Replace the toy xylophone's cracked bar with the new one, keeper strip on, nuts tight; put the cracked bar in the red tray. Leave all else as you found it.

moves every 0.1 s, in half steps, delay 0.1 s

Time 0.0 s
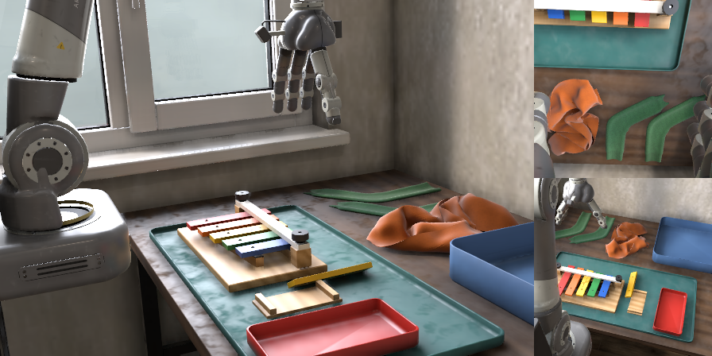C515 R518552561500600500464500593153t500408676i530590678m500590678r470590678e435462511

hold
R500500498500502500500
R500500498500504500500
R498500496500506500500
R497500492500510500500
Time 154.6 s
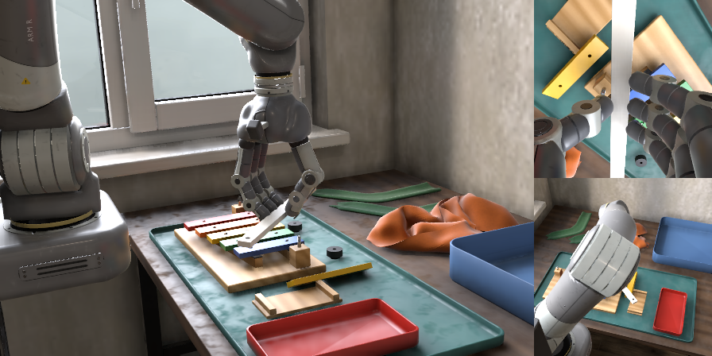C515 R501582506500600501409500541014t500477675i530515678m500515678r470515678e427470456

R509500455498534500500
R509502455498534500500
R509502457500534500500
R507500456500534500500
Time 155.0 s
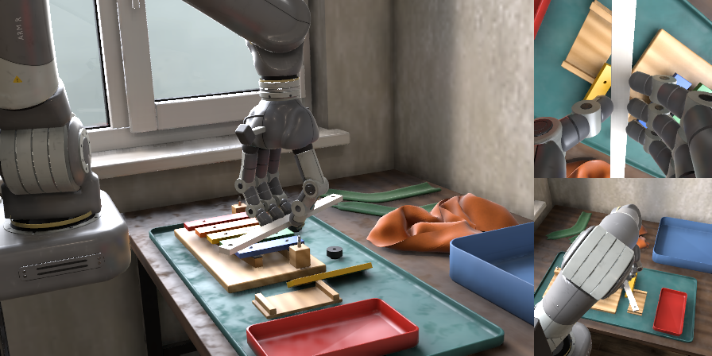C515 R503582494500600500425500566014t500477675i530515678m500515678r470515678e423469457

R507500454498534498500e486500497
R509500455498534498500e492514475
R509500453500534500500e497526454
R509506453500534500500e501524460
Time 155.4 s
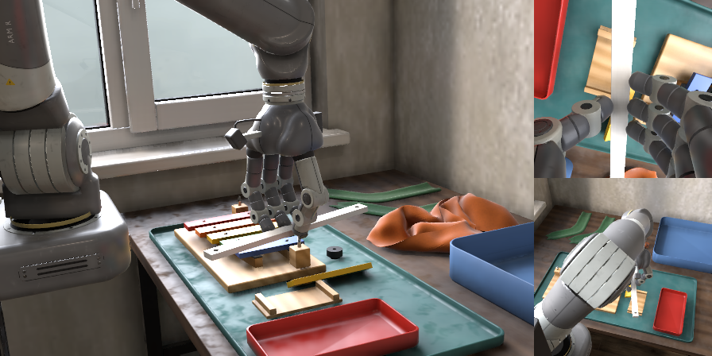C515 R505582484500600500445500583014t500477675i530515678m500515678r470515678e421472451

R509518459500532500500
R504534472498524500500
R501548484498512500500e520500505
R500554494500504500500
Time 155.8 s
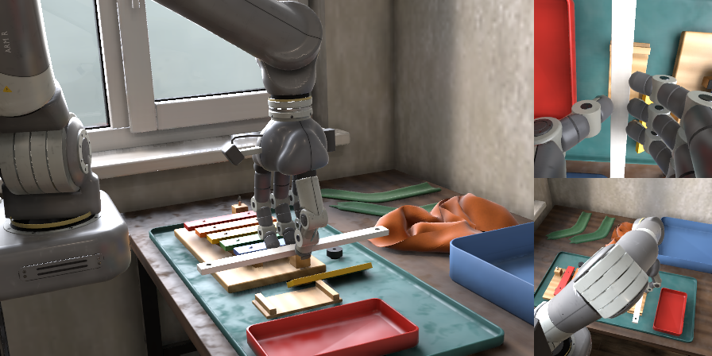C515 R506589477500600500461500592014t500477675i530515678m500515678r470515678e423474449

R500552500
R500540500
R498528500
R498514500
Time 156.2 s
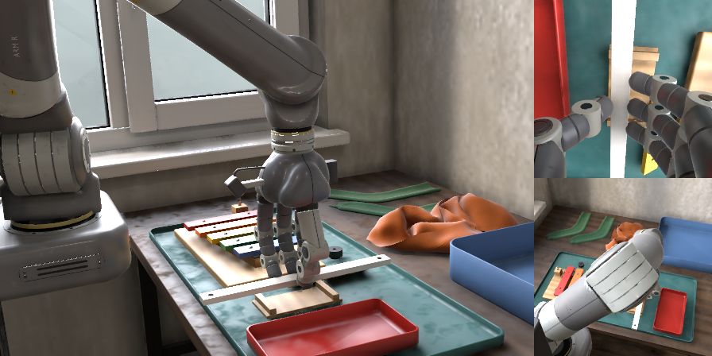C515 R506599477500600500461500592014t500477675i530515678m500515678r470515678e428476447

R500504500
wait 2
R500502500
R500506500
R502510500
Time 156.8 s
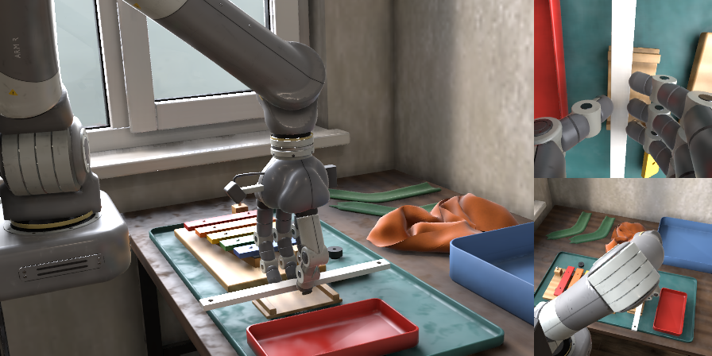C515 R506600477500600500461500592014t500477675i530515678m500515678r470515678e429477447

R502512500
R500514500
R498514500
R500510500
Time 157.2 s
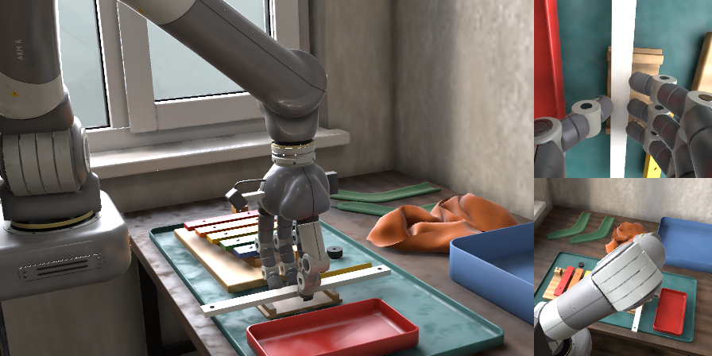C515 R506603477500600500461500592014t500477675i530515678m500515678r470515678e431478446

R500506500
R500504498
hold
hold
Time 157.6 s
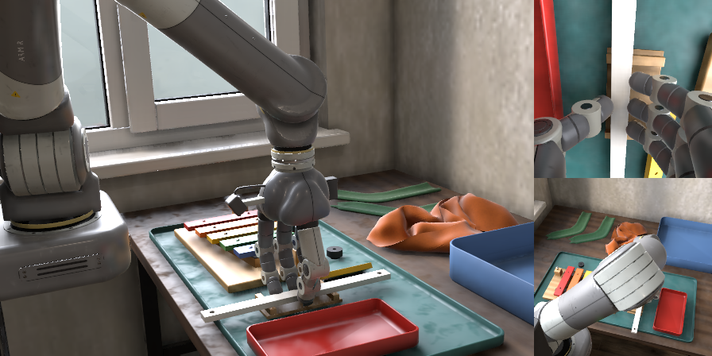C515 R506604477500600500461500592014t500478675i530515678m500515678r470515678e431478446

R500502500t500513495i500494498m500492497r500493497
Rt500505498i500498499m500497499r500498499
Rt500499500i500501500m500501500r500501500
Rt500498500i500502500m500502500r500502500
Rt500497500i500503500m500503500r500503500
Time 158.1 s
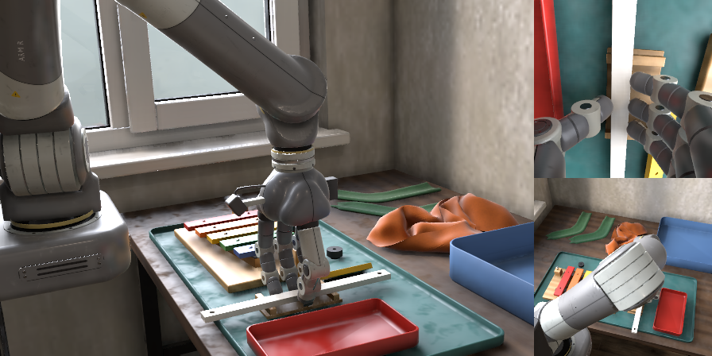C515 R506604477500600500461500592017t500476675i530516678m500516678r470517678e431478446

Rt500496500i500504500m500504500r500504500
Rt500491500i500510500m500511500r500510500
Rt500494501m500509500
Rt500498501
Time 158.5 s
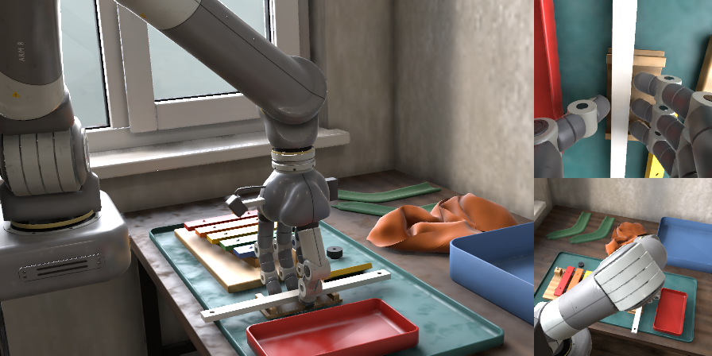C515 R506604477500600500461500592030t500470675i530523678m500523678r470523678e431478446

hold
hold
Rt500501500
hold
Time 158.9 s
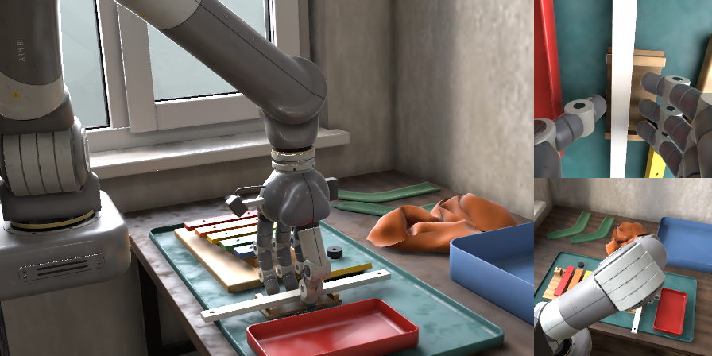C515 R506604477500600500461500592034t500470676i530527678m500527678r470528678e431478446

hold
R500492500
R500482500
R500470500
R500460502t500496500i500504500m500504500r500504500
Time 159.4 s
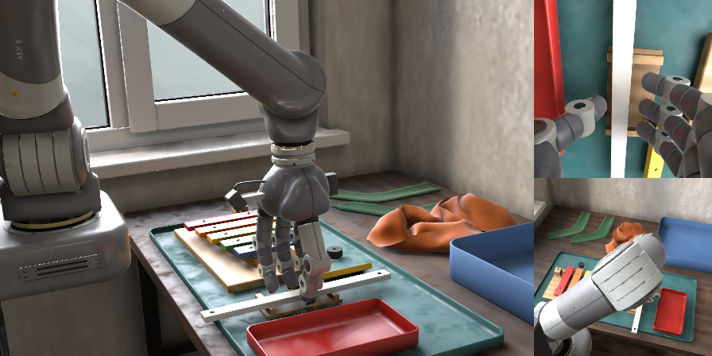C515 R506601477500600500461500592034t500470676i530527678m500527678r470528678e430477446

R500448502t500494500i500506500m500506500r500506500
R500440502t500497500i500504500m500504500r500503500
R500452502500502500500t500490500i500510500m500510500r500510500
R500470504500504500500t500487500i500513500m500513500r500513500
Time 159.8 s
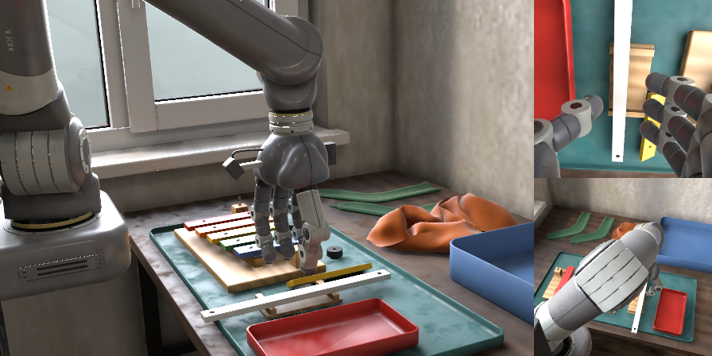C515 R506589477501600500461501592046t500465676i530533678m500533678r470533678e423473451

R500480504500504502500e494500498
R500478504500504502500e493508483
R498478506e493524459
R496478506500502502500e499554422
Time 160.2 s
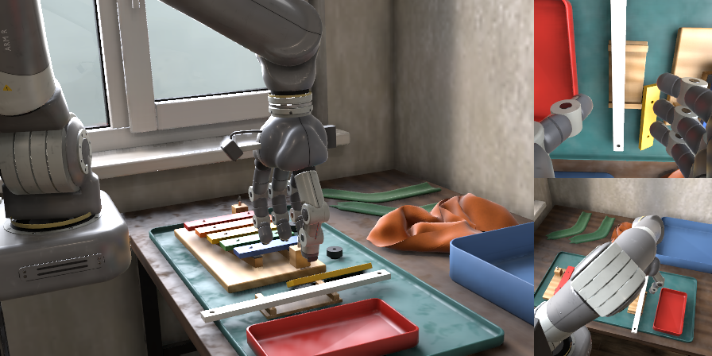C515 R506584478500600500464500593067t500454676i530544678m500544678r470544678e421473450

R497478508500506500500t500495500i500505500m500504500r500504500e504568412
R495480522500520500500t500493500i500507500m500507500r500507500e505538454
R487484541500530500500t500496500i500504500m500504500r500504500
R483490549500534500500t500492500i500508500m500508500r500508500
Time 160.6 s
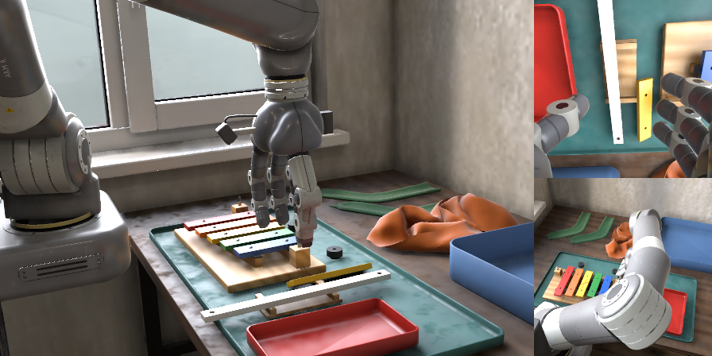C515 R504579483500600500477500597077t500449676i530549678m500549678r470549678e421483437

R481496547500534500500t500495500i500504500m500504500r500504500
R481500547500534502500t500490500i500509500m500509500r500509500
R481500549502534502500t500495500i500504500m500504500r500504500e512500503
R481502547502534500500t500490500i500510500m500510500r500510500e519514485
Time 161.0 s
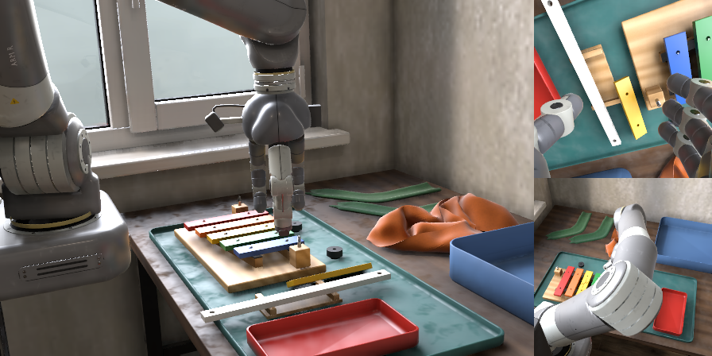C515 R500579494500600499503501600092t500441676i530557678m500557678r470557678e422480441

R483502545500534500500t500495500i500504500m500505500r500504500e523514488
R485502547500532500500t500490500i500510500m500510500r500510500
R483502549502532500500t500496500i500503500m500503500r500503500
R481500549502534500500t500490500i500510500m500509500r500510500
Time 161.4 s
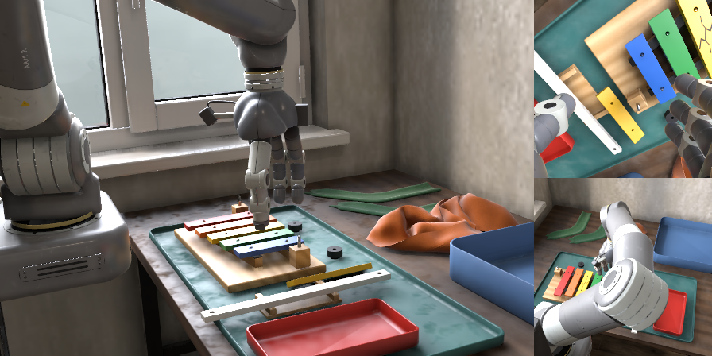C515 R496579504500600499529501596109t500433676i530565679m500565679r470565678e426480441

R483500549502534500500t500497500i500503500m500502500r500503500
R485500547500534500500t500489499i500510499m500510499r500510499
R483498547500534500500t500497499i500502499m500503499r500502499
R483498547502534500500t500489500i500510500m500510500r500510500
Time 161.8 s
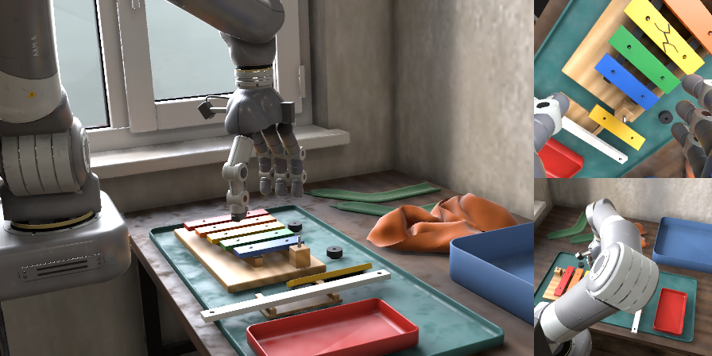C515 R493579513500600499551501586122t500427676i530572678m500571678r470572678e428476447

R481498545502534500500t500497500i500502500m500502500r500502500
R481500545502532500500t500491500i500509500m500509500r500509500
R481502547502532500500t500498500i500502500m500502500r500502500
R481504547502534500500t500493501i500510500m500510500r500510500
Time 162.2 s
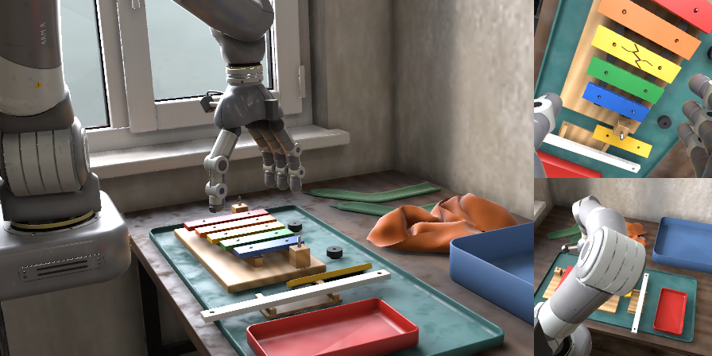C515 R488579525500600499573500568138t500419676i530580678m500580678r470580678e430471456

R483506545502534500500t500497500i500502500m500502500r500502500
R488518533500534500500t500489499i500508500m500508500r500508500
R493528522500532500500t500493500i500506500m500506500r500506500
R495532510502526500500t500493500
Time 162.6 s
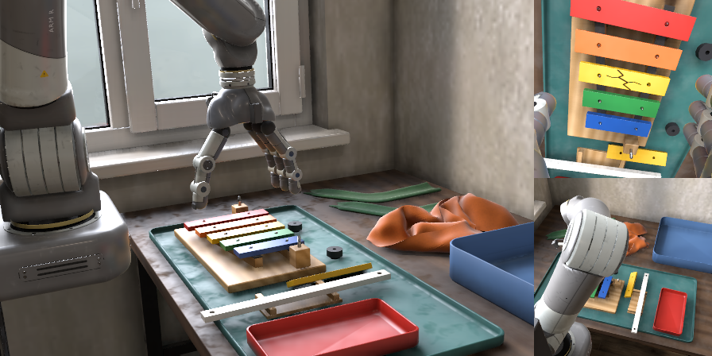C515 R485583533500600499589501546153t500410676i530589678m500589678r470589678e431467467

R498526502502518500500
R498514498t500499500
R500504500
hold
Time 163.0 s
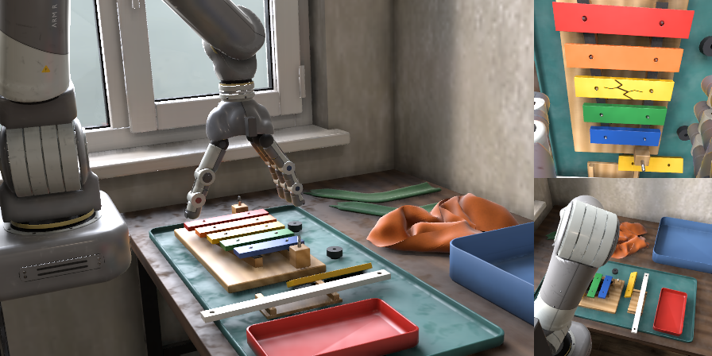C515 R485587533500600499592501539153t500407676i530591678m500591678r470591678e431466469

hold
R500500500
Ri500506497r500506497
Ri500517491r500517491
Ri500523487r500522488
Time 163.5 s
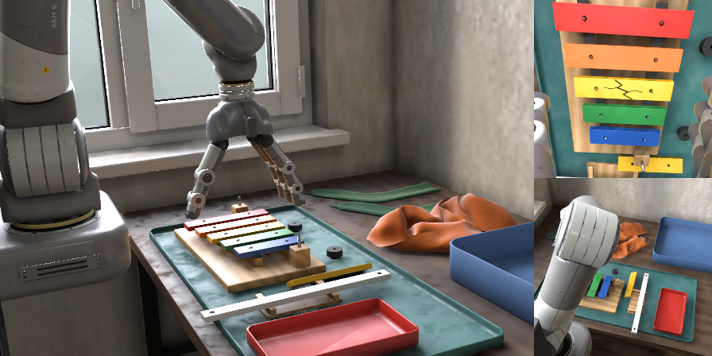C515 R485587533500600500592500539153t500408676i530593677m500591678r470593677e431466469

Ri500522486r500520488
Ri500516489r500516489
Ri500511492r500512491
Ri500507494r500509493
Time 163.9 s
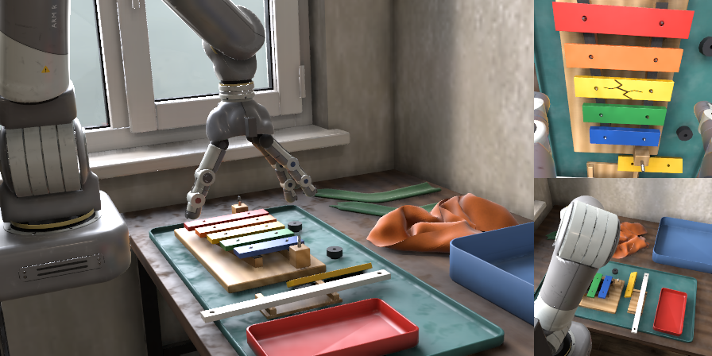C515 R485587533500600500592500539153t500407676i530620661m500591678r470619661e431466469

Ri500505496
R500502500t500501500m500499500
R500508500i500501499r500501499
R502518500m500499500
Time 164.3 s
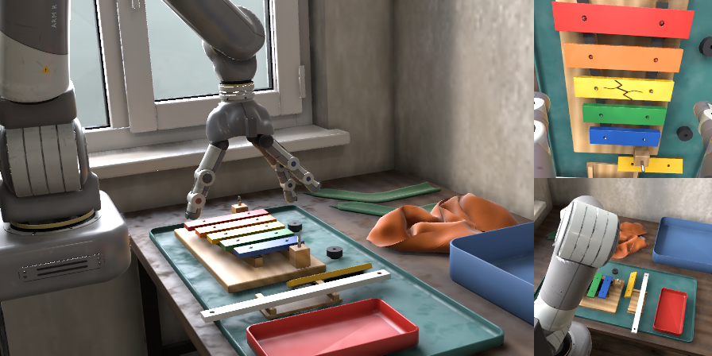C515 R485587533500600500592501539153t500408676i530625657m500590678r470624657e431466470

R502528500t500504502i500497502m500493503r500498502
R502534500t500501500i500501500m500499500r500501500
R502534500t500506502i500498502m500491503r500497502
R500530500t500501499i500502499m500501498r500501499
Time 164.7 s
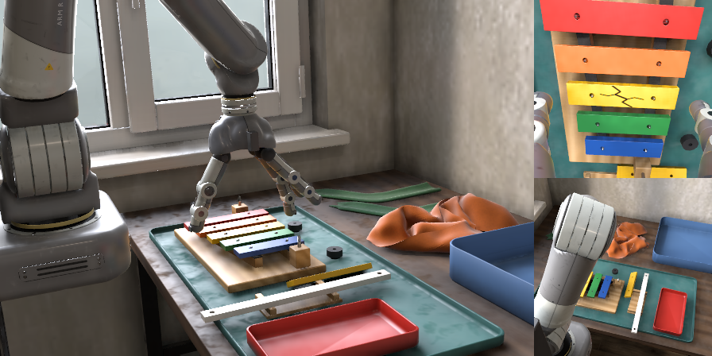C515 R486594533499600499592501539152t500411677i530624657m500586680r470624658e435465474

R500524500t500506502i500498502m500489503r500499500
R502520500t500499498i500501499m500503498r500504496
R502514500t500504501i500498502m500494502r500502498
R500510500t500497499i500501499m500505498r500505495
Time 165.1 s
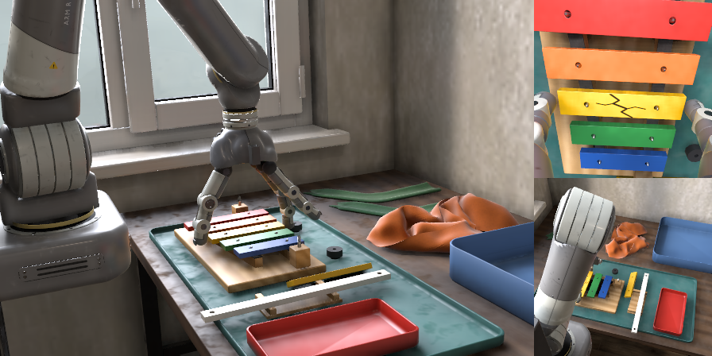C515 R486599533499600500592501539145t500414677i530623658m500582680r470619662e437465476

Rt500497499i500501499m500505498r500503497
hold
Ri500503497r500503497
Rt500504499i500503497m500496499r500506494
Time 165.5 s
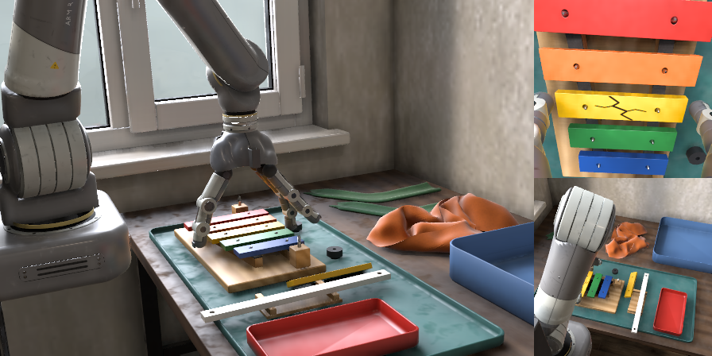C515 R486600533500600500592500539151t500412676i530622660m500586678r470618663e438465477

Rt500508500m500496500r500507494
Rt500509503i500501499m500485504r500505495
Rt500502500i500503497m500497500r500506495
Rt500501499m500498499
Rt500504501i500503497m500493501r500504497
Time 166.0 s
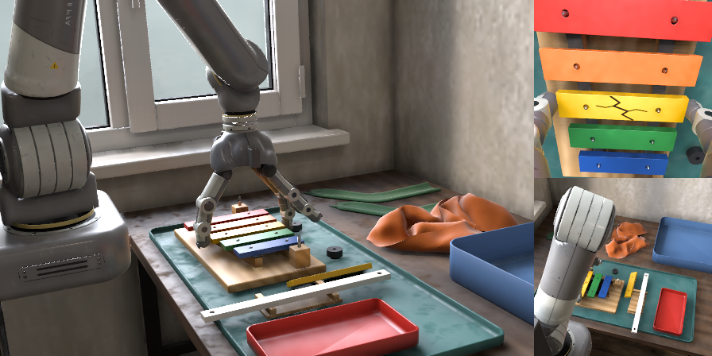C515 R486600533500600500592500539137t500418677i530620661m500578679r470621660e438465477

Rt500518504i500500499m500469504r500499501
Rt500532505i500497503m500448501r500494505
Rt500534504i500494505m500448499r500492506
Rt500537502i500494504m500447497r500492506
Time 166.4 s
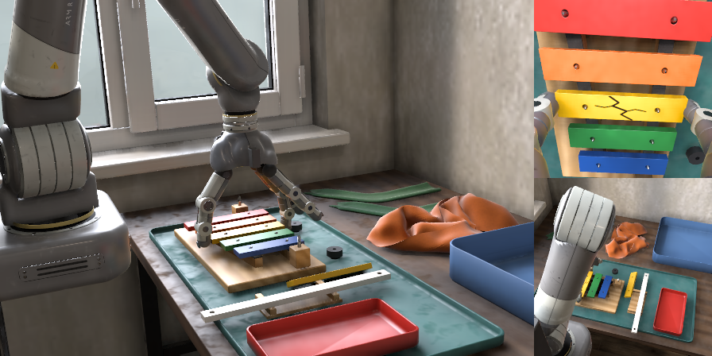C515 R486600533500600500592500539132t500420678i530617664m500574680r470620661e438465477

Rt500536502i500494505r500492506
Rt500534502i500495503m500449498r500492505
Rt500531502i500493504m500451499r500492505
Rt500527502i500493504m500457500r500492505
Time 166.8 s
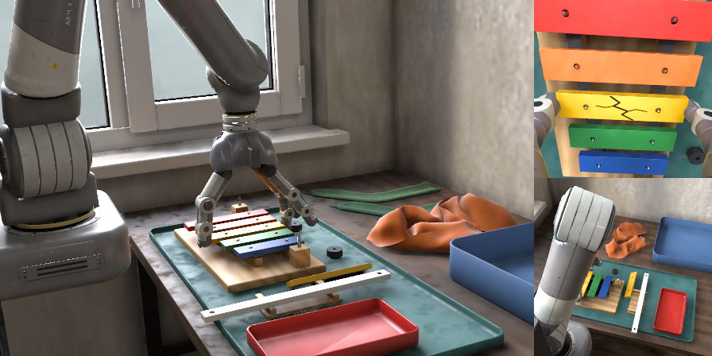C515 R486600533500600500592501539131t500421677i530610668m500575680r470611668e438465477

R500498500t500525503i500493504m500460501r500492505
R500496500t500523503i500493504m500464501r500492504
R500492500t500521503i500494503m500467501
R500492500t500519503m500468502
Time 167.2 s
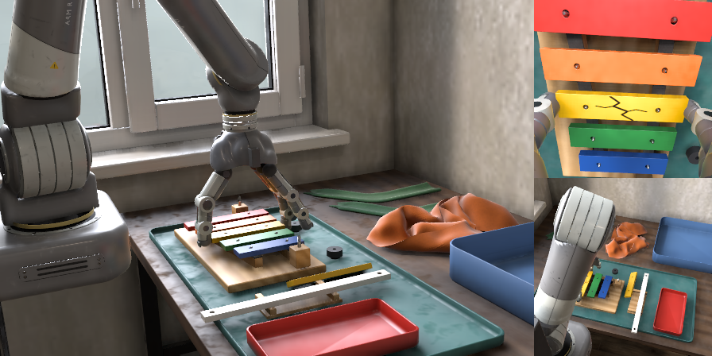C515 R486599533500600500592500539132t500421677i530601674m500575680r470600674e437465477

R500492500i500497501r500496502
R500492500t500522503i500497501m500465501
R500490500t500525503i500497501m500461501
R500488500t500528503m500457500
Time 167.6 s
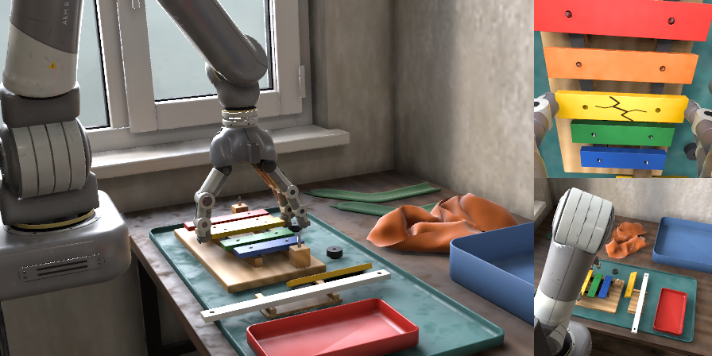C515 R486597533500600500592500539132t500420676i530597676m500575679r470596676e436465476

R500484500m500456500
R500480500
R500476500
R502476500m500457500
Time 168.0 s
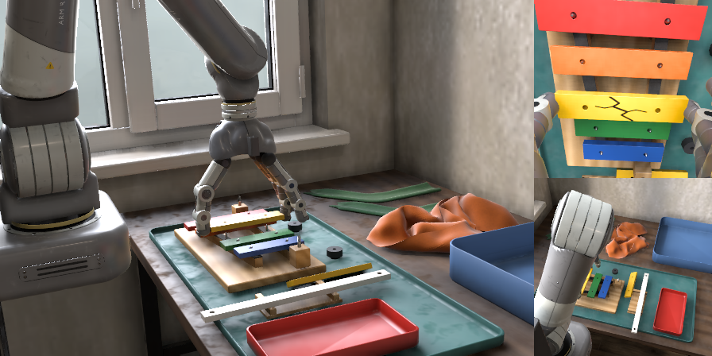C515 R486594533500600500592500539131t500420676i530595676m500575679r470595677e434465475

R500480500e488498493
R500486500
R500492500
hold
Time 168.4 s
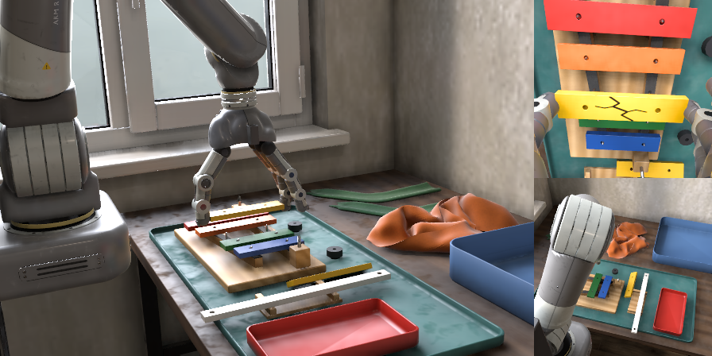C515 R486589533500600500592500539131t500421676i530595676m500575679r470595677e432465472

hold
hold
Re491494511
Re480488529
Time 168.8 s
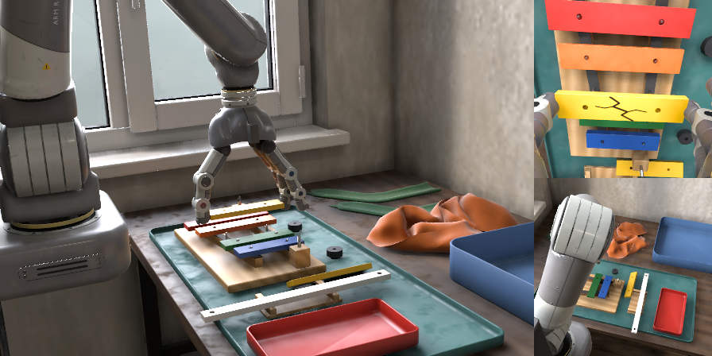C515 R486589533500600500592500539131t500421676i530595676m500575679r470595677e431464473

Re475484538
Re475484540
Re475488538
Re480492531
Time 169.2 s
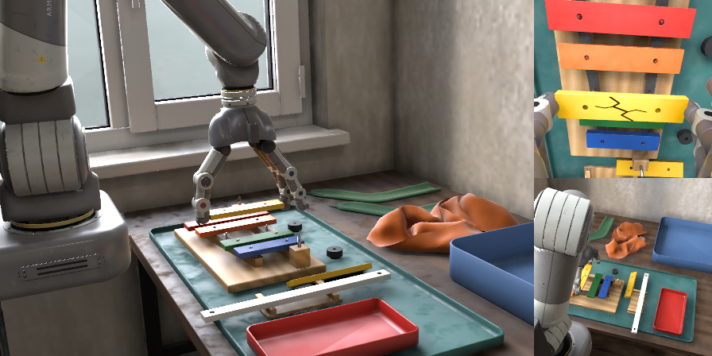C515 R486589533500600500592500539131t500421676i530595676m500575679r470595677e426461482

hold
hold
R500490500
R500476498e501508460
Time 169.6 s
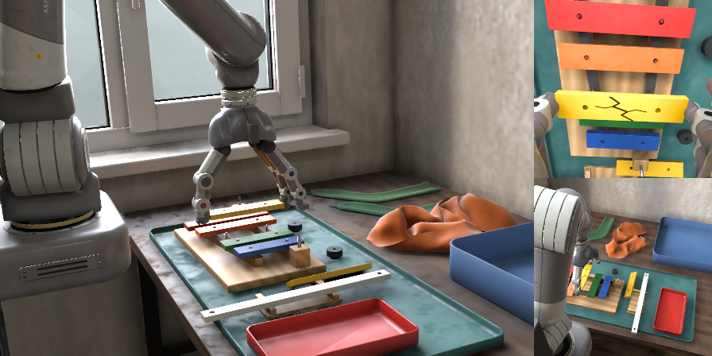C515 R486589533500600500592501539131t500421676i530595676m500575679r470595677e425461484

R503462488e505516426
R508458472500502500500e508526406
R518472445500502498500e511538395
R527490422500500498500e510550386
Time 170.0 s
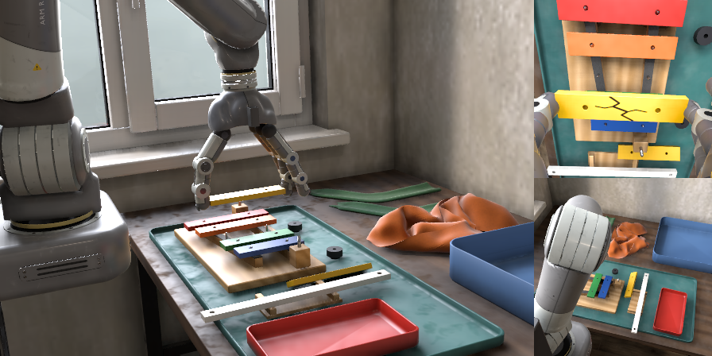C515 R488581527501600500592499539131t500421676i530595676m500575679r470595677e426467463

R530500408500500498500e508560384
R530502408500502496500e502568390
R530502410e495570403
R532502408498500498500e487566419
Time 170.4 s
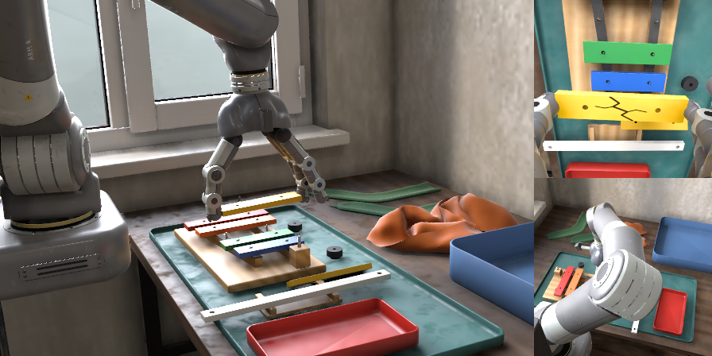C515 R495581507503600502593496538131t500421676i530595676m500575679r470595677e426482439

R532500408498500496500e476554436
R530498408498502496500e467538456
R530498408500502496500e475552450
R532500408m500458500e491584431
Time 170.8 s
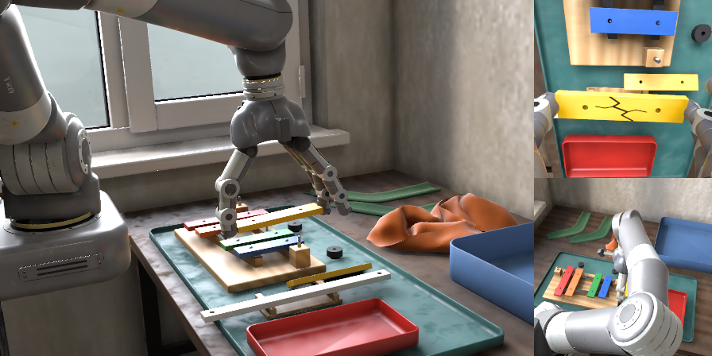C515 R501580487506600503593493537131t500421676i530595676m500575679r470595677e420494425

R534500406498500498500e501606428
R534500408498500496500e502608438
R534500410498502496500e503602450
R534502408498502498500e505594462
